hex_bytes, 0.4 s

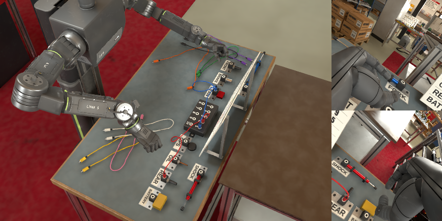R -87 1122 730, 0 100 0, 89 0 -46, 5, tips 15 26 91, 15 52 92, 5 37 62, -8 34 56, -18 32 50. L 251 1273 1347, 23 33 -92, -97 0 -25, 13, tips 13 -21 104, 13 -58 106, 5 -37 62, -9 -34 55, -18 -32 50. Base. Camera 1381, -2 78 63, 100 3 0

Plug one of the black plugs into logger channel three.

8168007F9800800800EFF8008008008008008008008008008008008008008008007F77F97F6800800800D6B800800800800800800800800800800800800800800800800D26809
